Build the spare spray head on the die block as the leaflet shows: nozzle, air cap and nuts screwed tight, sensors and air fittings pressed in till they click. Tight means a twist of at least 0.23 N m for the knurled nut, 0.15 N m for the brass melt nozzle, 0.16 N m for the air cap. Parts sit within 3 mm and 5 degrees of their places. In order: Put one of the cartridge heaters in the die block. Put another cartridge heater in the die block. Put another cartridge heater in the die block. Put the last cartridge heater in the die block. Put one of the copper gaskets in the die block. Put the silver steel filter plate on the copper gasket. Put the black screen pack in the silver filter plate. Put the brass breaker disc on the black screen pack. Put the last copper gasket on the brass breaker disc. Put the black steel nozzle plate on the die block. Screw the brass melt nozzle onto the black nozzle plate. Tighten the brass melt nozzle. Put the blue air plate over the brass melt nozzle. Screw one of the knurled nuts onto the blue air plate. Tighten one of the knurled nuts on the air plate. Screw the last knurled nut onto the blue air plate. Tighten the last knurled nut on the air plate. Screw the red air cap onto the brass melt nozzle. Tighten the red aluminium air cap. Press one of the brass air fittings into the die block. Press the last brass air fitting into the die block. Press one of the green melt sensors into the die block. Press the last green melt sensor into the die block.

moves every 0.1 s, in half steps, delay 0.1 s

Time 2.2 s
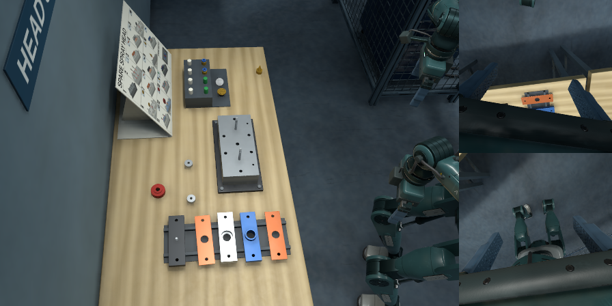C556 R636700440499600499528501596110e667679498 L614726366500600498471498404110e648670300

hold
R500494500 L500494500
R500480500e500482500 L500480500e500482500
R500464500e500464500 L500464500e500464500
R500452500e500452500 L500452500e500452500
R500448500e500452497 L500448500e501452502
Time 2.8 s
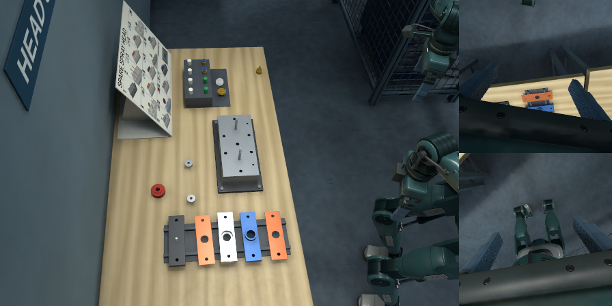C556 R636693440499600499528501596110e667673498 L614719366500600498471498404110e648664300

R500450500e500454497 L500450500e501454502
R500462500e501458502 L500460500e500458500
R500478500e500470506 L500478500e496468498
hold
hold
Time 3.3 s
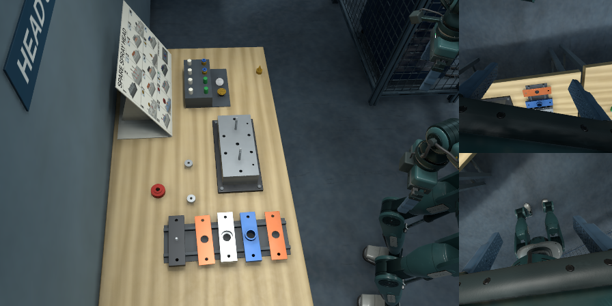C556 R636685440499600499528501596110e667664498 L614711366500600498471498404110e648655300

hold
hold
hold
B502499501
L500500500 B508496503
B517493506
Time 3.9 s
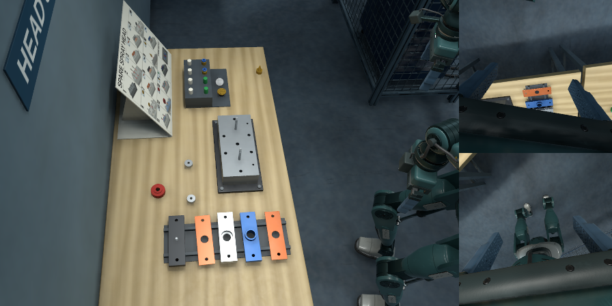C556 R635685440499600499528501596110e665664499 L614711367500600498472498404110e647655300

R497502503 B525489509
B533485512
B540482514
B548479517
B553477519
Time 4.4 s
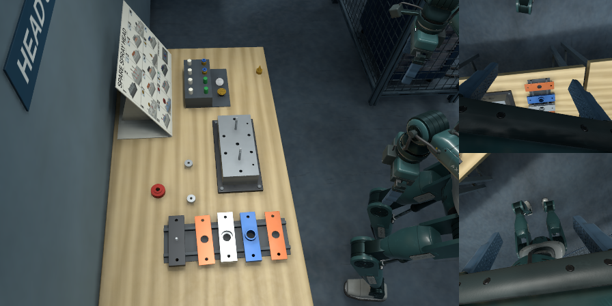C556 R621685448499600500524501597110e646664509 L602711374500600498475498403110e636655310

B558475521
B562474522
B565472523
B567471524
B567471525
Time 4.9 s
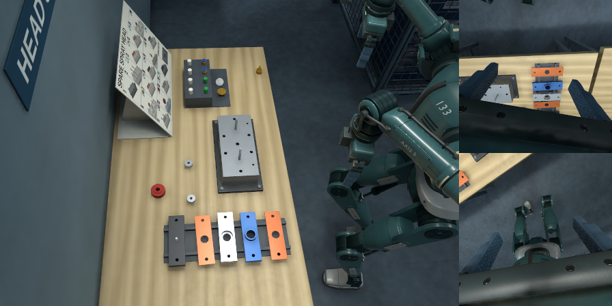C556 R590685463499600499516501599110e610664526 L578711387500600498483498401110e616655327

B567472524
B564472523
B562473522
B558475521
B554477520
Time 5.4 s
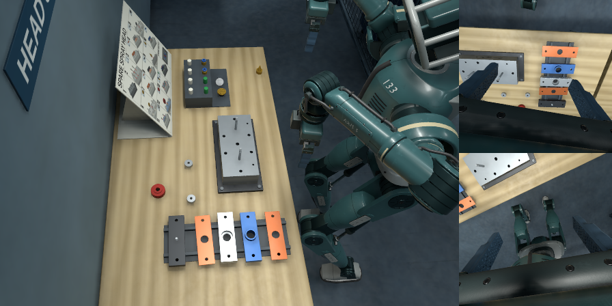C556 R556685475500600499508501600110e571664540 L550711399501600498492498400110e595655342

B548479518
B542481515
B534485512
B527488510
B518492507
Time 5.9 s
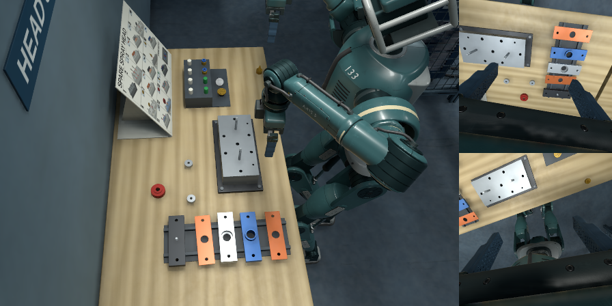C556 R533685482500600499502501600110e547664547 L532711406501600498497498400110e581655350

B510496503
hold
hold
hold
hold
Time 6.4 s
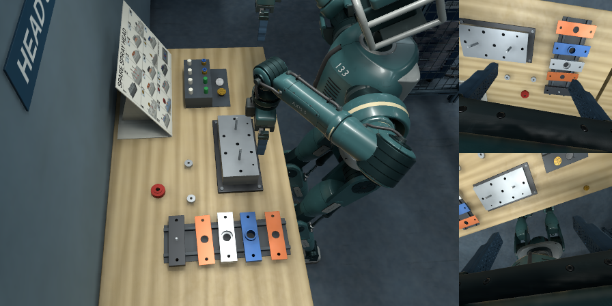C556 R530685483500600499501501600110e544664547 L529711406501600498498498400110e579655351

hold
hold
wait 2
L500500497
L499500493498500501500
L498502483498502501500e510500496
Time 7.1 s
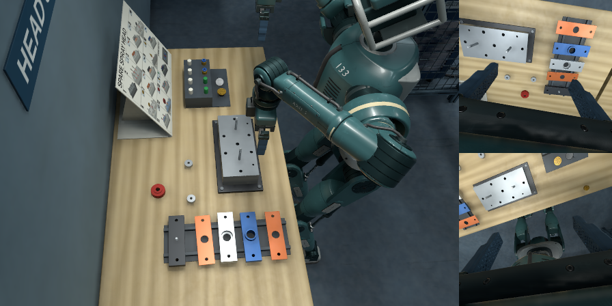C556 R530685483500600499501501600110e544664547 L529711406501600498498498400110e579655351

L499502474497504503500e519498494
L501504465495504504500e525500492
L502504456494506502500e528502489
L502506448494508502500e532504488
L504506444493508504500e538504486
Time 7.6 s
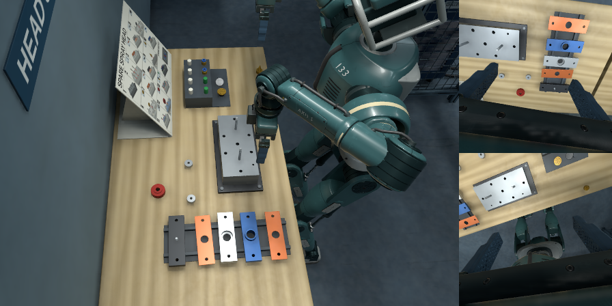C556 R530685483500600499501501600110e544664547 L529712397498600494494494400110e586656348

L507508438493510504500e542508485
L512512434494512502500e545512482
L515516432493512501500e548516482
L519520430493514501500e548520482
L523524432494518500500e550524481
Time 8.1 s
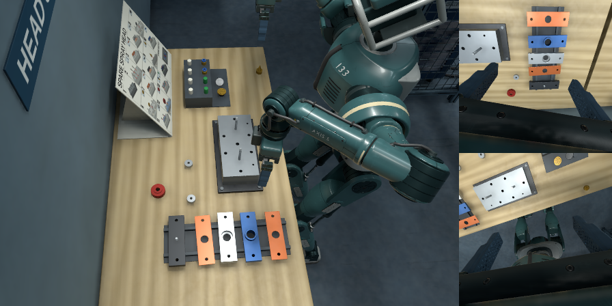C556 R530685483500600499501501600110e544664547 L532715381495599489484488402110e598660343

L524528437496520498500e548528479
L528534441497524497500e545532482
L529540448499526496500e541538480
L529544457500528494500e537542481
L527548464500530494500e531546481
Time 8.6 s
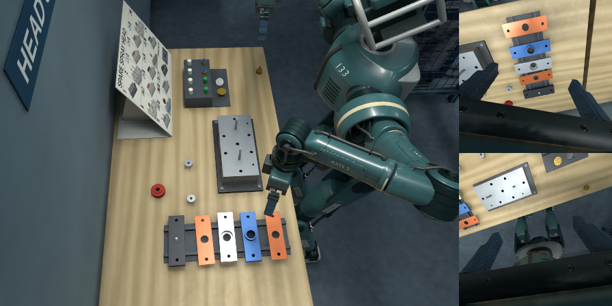C556 R530685483500600499501501600110e544664547 L538724365495599489464488408110e609669337

L526550472500534494500e528548481
L526552481502538493500e521550482
L522554489503540495500e518550484
L519552497503540495500e514550485
L514550504503542495500e504550486
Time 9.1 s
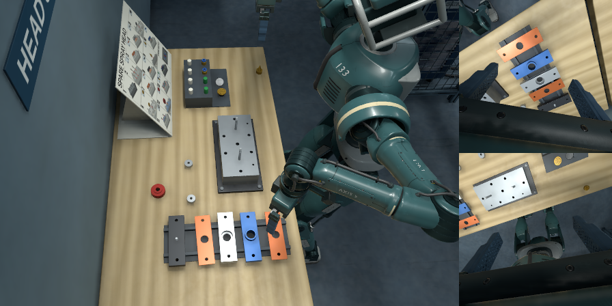C556 R530685483500600499501501600110e544664547 L544737360496600493435492424110e615682333

L512548511503542495500e500548487
L509546513503542497500e499544490
L507542518503542497500e495540491
L506536519503540497500e489534494
L503532519502538499500e488532495
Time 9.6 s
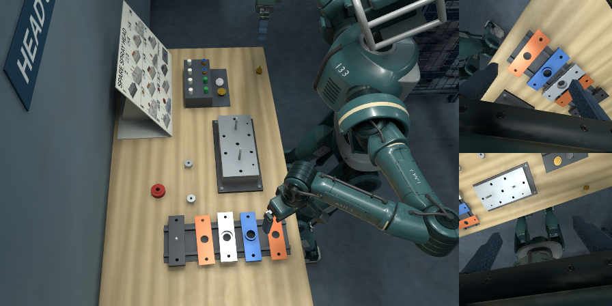C556 R530685483500600499501501600110e544664547 L547749363498600497411497454110e614693330

L502528517500534500500e490528495
L502524517502532499500e490526495
L500520516502528499500e489518496
L499516514500524500500e492514497
L500512513500520500500e495512497
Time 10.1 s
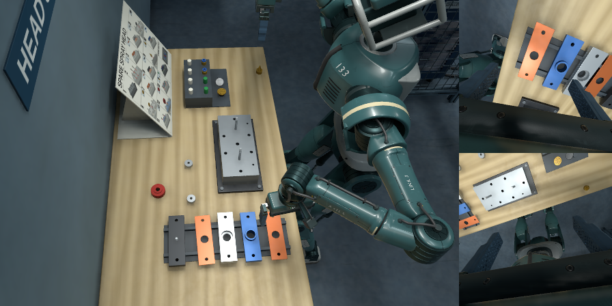C556 R530685483500600499501501600110e544664547 L547756367498600499402498482110e612699329

L502510509500514500500
L500506506500510500500
L500504503
hold
hold
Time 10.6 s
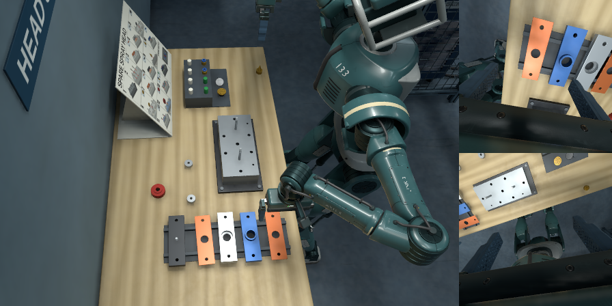C556 R530685483500600499501501600110e544664547 L547758369498600499400498492110e611700329

hold
R496504501500504500500
R481518503497516500500
R461542510496534498500
R441568517496554498500e483546523
R425594523496570498500e480562528
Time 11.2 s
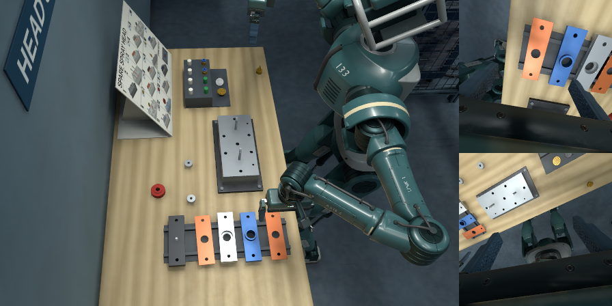C556 R523693485500600497524503597110e542669550 L547758369498600499400498491110e611700329

R418616531496582498500e483572536
R419634541497588497500e489576539
R427646550500590497500e495582544
R438652554502588499500e501578541
R455646555504580499500e506574537
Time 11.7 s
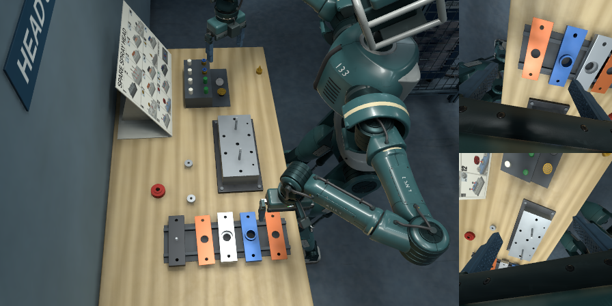C556 R504728495500600496585502552110e540689560 L547758369498600499400498491110e611700329

R472630550504568499500e510564533
R484608543506556500500e512554529
R492576533504540502500 Le502504499
R497542518503522500500
R499518508
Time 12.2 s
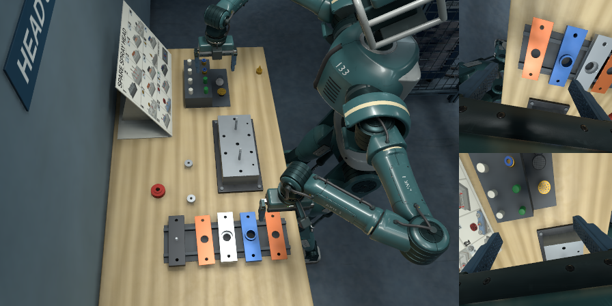C556 R500753505500600500599500510110e542702566 L547758369498600499400498491110e611701329

hold
hold
R499502498 L500502500
R485514497 L500518500
R466530495500500500460 L502538499500500500460
R444548493500500500460 L500562500500500500460
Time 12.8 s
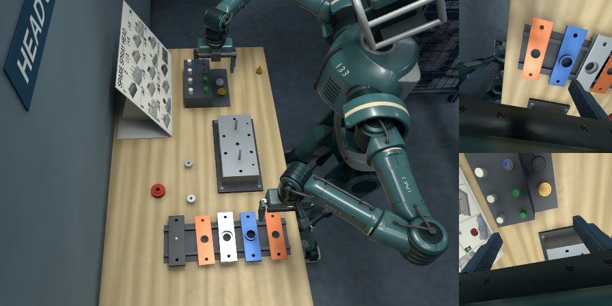C556 R497755505500600500600500510110e541703564 L547760369498600499400498491110e610700329

R430558492498500501460 L499578498500500500460
R428560491498500501460 L499580498500500500468
R435552493498500501460 L502570499
R454536495501500502460 L503548500
R470524499501500502461 L501530502
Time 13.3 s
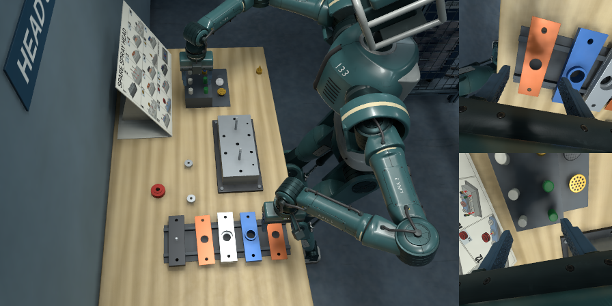C556 R481769503500600500600500510066e535710553 L547779369498600499400498491067e606701329

R486512499 L501514502
R494504500
hold
hold
R498516501
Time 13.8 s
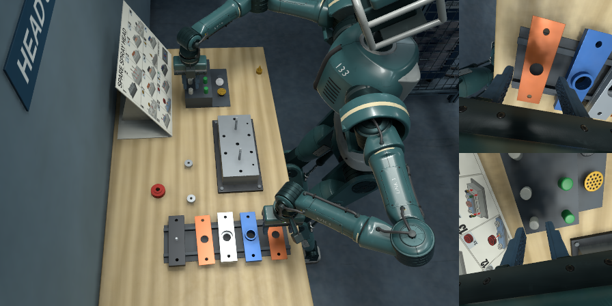C556 R478771503499600500600501510032e534710552 L547781369498600499400498491066e605701329

R497532503
R498538501
R497530500
R498518501
hold
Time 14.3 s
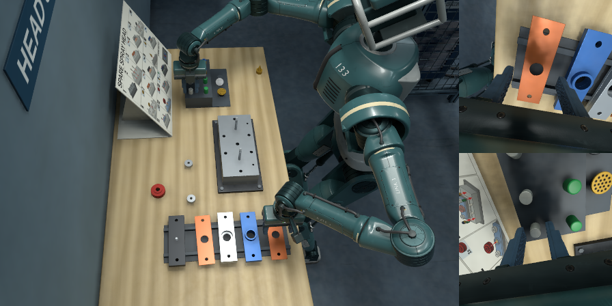C556 R478778503499600500600501510032e534714551 L547781369498600499400498491066e605701329

R500500500
R500500500500500500468
hold
hold
hold
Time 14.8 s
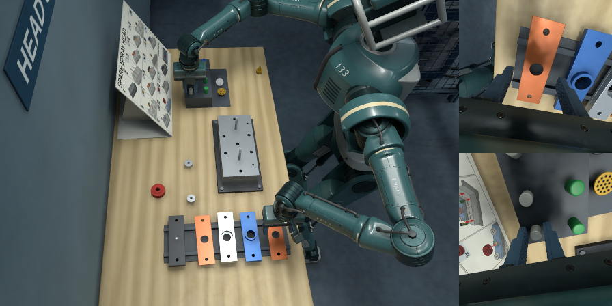C556 R478779503499600500600501510016e534714551 L547781369498600499400498491066e605701329

hold
hold
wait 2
R502478499
R502454499
R501432502
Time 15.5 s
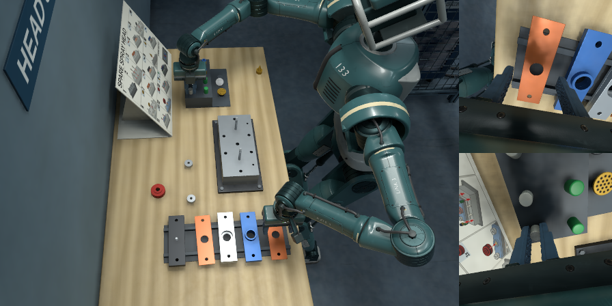C556 R478776503499600500600501510014e534712551 L547781369498600499400498491066e605701329

R504430499
R510444484
R518464463
R529478433
R539484408e484486461
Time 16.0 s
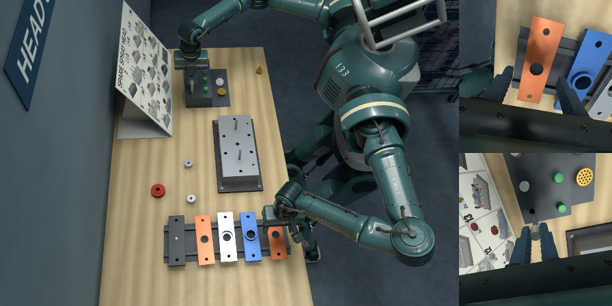C556 R480762498499600500600501509014e533706550 L547781369498600499400498491066e605701329

R547490396
R549494394
R550496396
R548496400
R548496400
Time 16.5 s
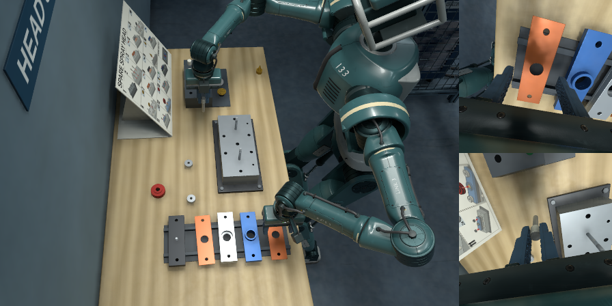C556 R493760471499600500600501510014e529705535 L547781369498600499400498491066e606702329

R550496399
R550496396
R549500397
R544504407
R534508426
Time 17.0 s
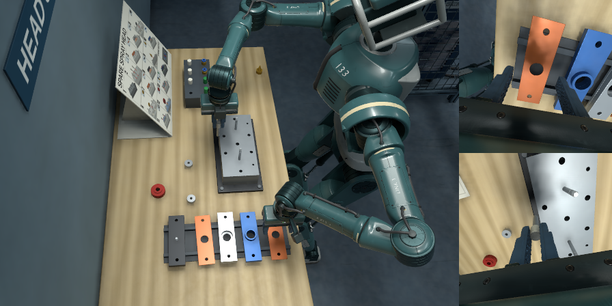C556 R505760445500600501600500510014e528704514 L547781369498600499400498491066e606702329

R522512452
R513512473
R506508489
hold
hold
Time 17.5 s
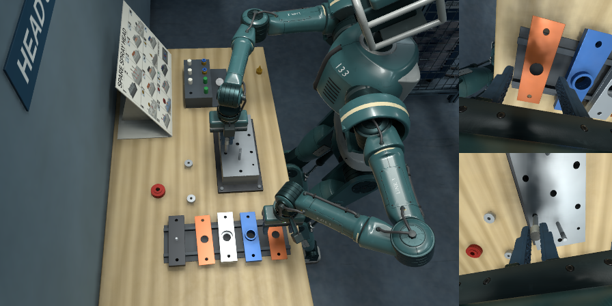C556 R510762435499600500600501510014e528706508 L547781369498600499400498491066e606702329

hold
R498502501498500501500
R496504501
R497508503
R500512500
R500514500
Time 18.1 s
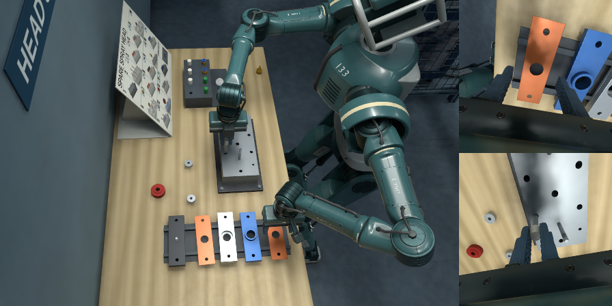C556 R509763436499600500600501510014e528706509 L547781369498600499400498491066e606702329

R500512500
R500508500
hold
hold
hold
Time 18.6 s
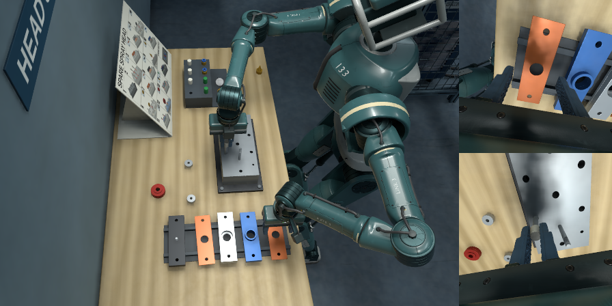C556 R509765436499600499600501510014e528707508 L547781369498600499400498491066e606702329

R500514500
R500528500
R501538502
R501540502
R500536503
R498530501500500500514
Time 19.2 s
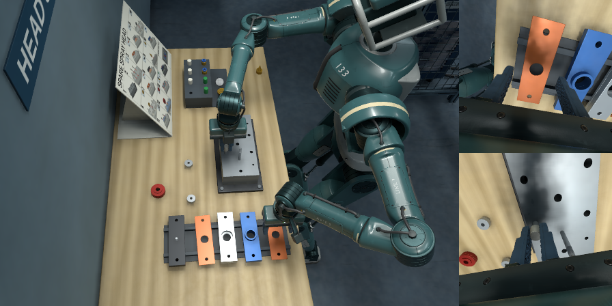C556 R509773436499600499600501510014e529712508 L547781369498600499400498491066e606702329

R498518501
hold
R500500500
hold
hold
R500480500
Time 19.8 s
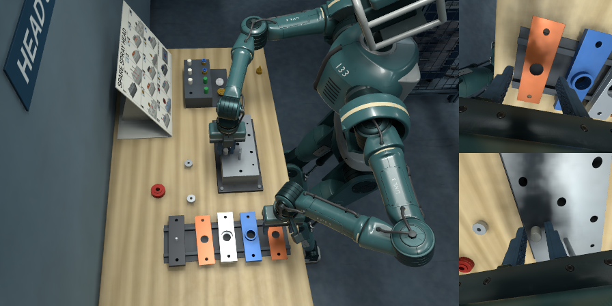C556 R509776436499600499600501510028e529713508 L547781369498600499400498491066e606702329

R500460506
R491454523
R481464548500500500504
R467478578
R457492603
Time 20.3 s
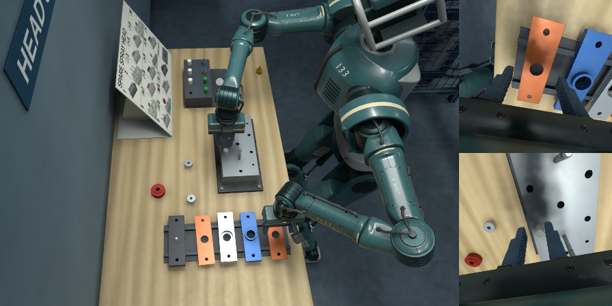C556 R507768442498600499600502510032e527708518 L547781369498600499400498491066e606702329

R450500617
R447504622
R449506624502500499500
R451508624
R451510624
